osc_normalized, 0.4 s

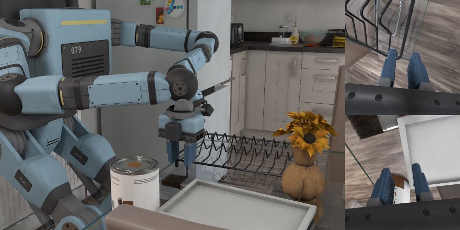R 715 -438 868, -1 5 -100, 100 -7 -2, 32. L 568 16 832, 42 0 -91, -91 0 -42, 22. Camera 1114 -1322 1201, -42 88 -23, 90 43 0

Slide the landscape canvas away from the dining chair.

[0.046, 0.053, -0.191, -0.011, 0.023, -0.010, 0.32, 0.000, 0.001, 0.000, 0.000, 0.000, 0.000, 0.53]
